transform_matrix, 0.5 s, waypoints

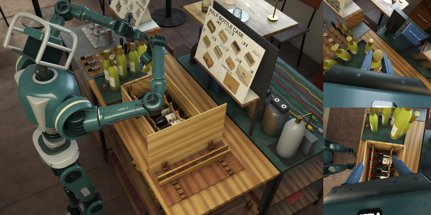R 514 -41 384, -2 48 -88, 97 22 10, 82. L 614 157 382, 68 23 -70, 39 -92 8, 26. Base. Camera -240 -1199 1483, 41 56 -72, 81 -59 0
right matrix: -0.236 0.972 -0.018 0.514 0.851 0.216 0.478 -0.041 0.468 0.097 -0.878 0.384; gripper: 0.082
left matrix: 0.622 0.392 0.678 0.614 0.325 -0.917 0.231 0.157 0.713 0.076 -0.697 0.382; gripper: 0.026
base: 0.000 0.000 0.000

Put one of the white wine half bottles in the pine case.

right matrix: -0.366 0.928 -0.070 0.537 0.697 0.323 0.640 -0.010 0.617 0.186 -0.765 0.460
left matrix: 0.421 0.353 0.835 0.541 0.679 -0.734 -0.032 0.124 0.601 0.581 -0.549 0.462; gripper: 0.016
